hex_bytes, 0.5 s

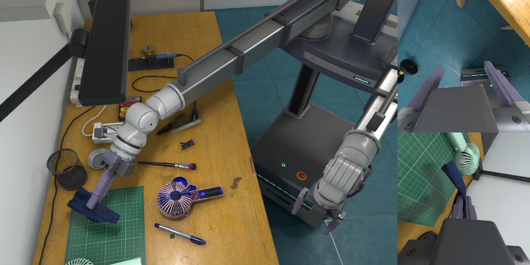R -259 692 331, -51 57 -65, -35 -82 -45, 3. L 295 795 328, 0 100 0, -78 0 63, 80. Camera 1559, 0 78 62, 100 1 0

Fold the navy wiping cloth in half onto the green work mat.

7FC7178AA800800800FFF7FF800901800800800000
